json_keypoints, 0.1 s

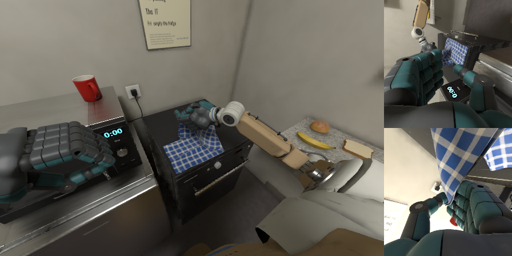R 598 -308 196, 85 32 -41, -50 71 -49, 0, tips 0 -12 180, 43 7 184, 14 7 184, -14 7 184, -43 7 184. L 391 48 310, 8 -85 -52, -10 51 -86, 26, tips 0 27 180, 43 -24 183, 14 -24 183, -14 -24 183, -43 -24 183. Head -31 39. Camera 96 -46 575, 66 -40 -63, -52 -85 0
{"right": {"points": [495.0, -346.2, 245.3, 602.6, -315.1, 201.1, 592.6, -300.8, 191.3], "thumb": [0.0, -12.3, 180.1], "index": [42.7, 7.2, 183.6], "middle": [14.2, 7.2, 183.6], "ring": [-14.2, 7.2, 183.6], "little": [-42.7, 7.1, 183.6]}, "left": {"points": [381.4, 150.1, 371.7, 388.8, 59.5, 290.1, 393.2, 36.1, 329.4], "thumb": [0.0, 27.5, 180.2], "index": [42.7, -24.3, 183.3], "middle": [14.2, -24.3, 183.3], "ring": [-14.2, -24.3, 183.3], "little": [-42.7, -24.3, 183.3]}, "head": [-0.549, 0.681]}

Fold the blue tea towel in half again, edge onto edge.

{"right": {"points": [489.8, -341.1, 246.1, 596.7, -308.8, 201.0, 586.4, -294.9, 191.0], "thumb": [0.0, 10.6, 168.4], "index": [42.7, -3.1, 179.0], "middle": [14.2, -3.1, 179.0], "ring": [-14.2, -3.1, 179.0], "little": [-42.7, -3.2, 179.0]}, "left": {"points": [381.4, 150.0, 371.7, 388.9, 59.5, 289.9, 393.3, 35.9, 329.6], "thumb": [0.0, 27.5, 180.3], "middle": [14.2, -24.8, 183.3], "ring": [-14.2, -24.8, 183.3]}, "head": [-0.548, 0.681]}
